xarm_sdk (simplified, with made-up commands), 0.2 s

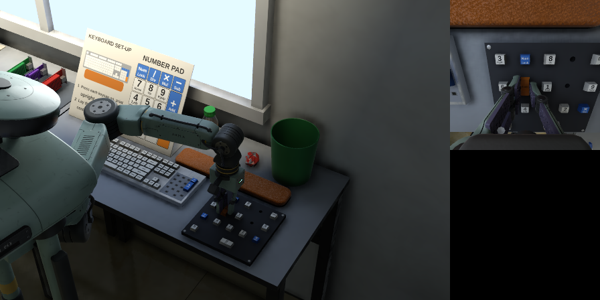R 663 -126 833, 0 0 -100, 17 -98 0, 16. Base. Camera -333 -977 2169, 57 50 -65, 66 -75 1
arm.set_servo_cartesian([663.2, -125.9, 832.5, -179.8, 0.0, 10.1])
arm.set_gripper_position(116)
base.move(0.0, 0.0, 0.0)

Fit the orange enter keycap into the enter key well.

arm.set_servo_cartesian([663.2, -125.9, 834.0, -179.8, 0.0, 10.1])
arm.set_gripper_position(82)
